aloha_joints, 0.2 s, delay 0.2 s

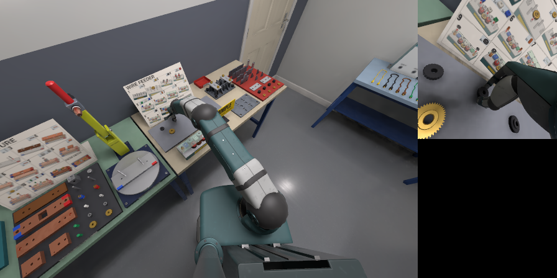R joints -32 70 58 16 0, 688 408 33, 0 0 -100, 85 53 0, 14, tips 16 25 124, 15 64 126, 7 45 63. Torso joints 716. Base. Head -2 57. Camera 10 171 804, 54 -1 -84, -3 -100 0
[-0.556, 1.224, 1.005, 0.271, 0.002, 0.15, 0.016, 0.025, 0.124, 0.015, 0.064, 0.126, 0.007, 0.045, 0.063, 0.716, 0.000, 0.000, 0.000, -0.027, 1.000]

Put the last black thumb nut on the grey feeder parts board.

[-0.555, 1.225, 1.005, 0.269, 0.001, 0.13, 0.016, 0.024, 0.124, 0.015, 0.065, 0.126, 0.007, 0.045, 0.063, 0.716, 0.000, 0.000, 0.000, -0.027, 1.000]
